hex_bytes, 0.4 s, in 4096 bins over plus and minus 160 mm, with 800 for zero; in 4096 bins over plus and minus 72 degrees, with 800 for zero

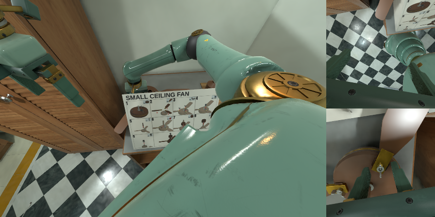R -143 503 439, -2 100 9, -98 0 -19, 40. L -248 186 173, 0 100 0, 96 0 -29, 110. Base. Head -46 54. Camera 1394, 0 81 58, 100 0 0

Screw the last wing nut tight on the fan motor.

7EA8087E881287791FFF8800800800800800800000800800800800800
